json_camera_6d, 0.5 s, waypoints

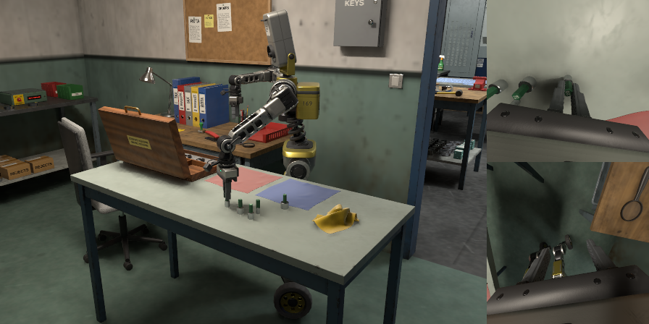R -46 -277 2547, 1 95 30, 24 -29 93, 68. L -64 132 1677, 1 95 30, -35 -28 89, 13. Base. Camera 680, -1 -95 -30
{"right": {"position": [-0.046, -0.277, 2.547], "rotation": [-0.971, -0.066, 0.231, 0.240, -0.291, 0.926], "gripper": 0.068}, "left": {"position": [-0.064, 0.132, 1.677], "rotation": [-0.935, 0.112, -0.335, -0.353, -0.278, 0.893], "gripper": 0.013}, "base": [0.000, 0.000, 0.000]}

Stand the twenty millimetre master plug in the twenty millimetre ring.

{"right": {"position": [-0.046, -0.277, 2.547], "rotation": [-0.971, -0.066, 0.231, 0.240, -0.291, 0.926], "gripper": 0.068}, "left": {"position": [-0.066, 0.059, 1.660], "rotation": [-0.936, 0.112, -0.334, -0.352, -0.278, 0.894], "gripper": 0.000}, "base": [0.000, 0.000, 0.000]}
